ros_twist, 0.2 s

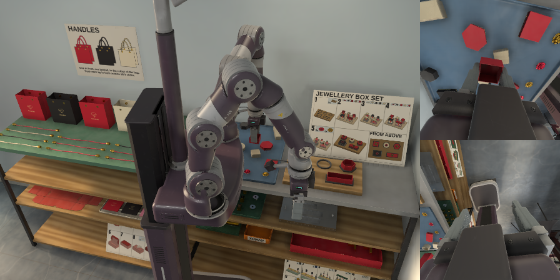R 329 -117 251, 0 0 -100, 0 -100 0, 94. L 170 481 89, 0 1 -100, -17 -99 -1, 44. Base. Camera 245 -1033 1122, -15 81 -57, 99 15 -6

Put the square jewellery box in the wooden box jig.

right_twist: {linear: {x: 0.002, y: 0.000, z: -0.001}, angular: {x: 0.00, y: 0.00, z: 0.00}}
right_gripper: {position: 0.094}
left_twist: {linear: {x: 0.199, y: -0.082, z: -0.001}, angular: {x: 0.00, y: 0.01, z: 0.04}}
left_gripper: {position: 0.040}
cmd_vel: {linear: {x: 0.000, y: 0.000}, angular: {z: 0.00}}
